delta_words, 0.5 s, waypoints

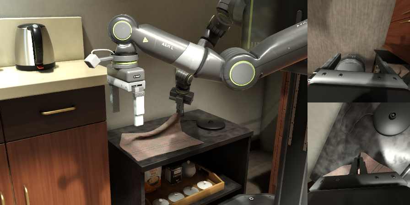R 128 502 1463, -6 94 34, 92 18 -33, 5. L -70 257 730, 0 100 0, -56 0 83, 110. Camera 1083, 0 30 95, 100 0 0

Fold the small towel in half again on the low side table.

R right 22 down 8 near 40 tipaway 8 ccw 17 tipleft 1 close 1 L right 0 tipaway 0
